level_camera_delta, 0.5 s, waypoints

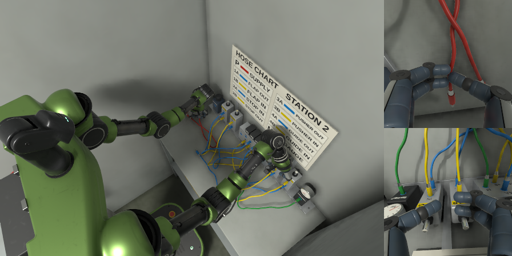R 291 1101 420, 7 100 5, -55 0 84, 18, tips 0 -18 130, 12 16 131, -12 17 131. L -76 1254 852, 9 100 3, -99 10 -13, 0, tips 0 9 129, 12 -5 131, -12 -5 131. Base. Camera 1277, -8 85 52, 100 10 0

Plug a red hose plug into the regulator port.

R501500501500500500499t500500500i500500500m500500500 L500495499500506501500t500492496i500505497m500506496 B500501500
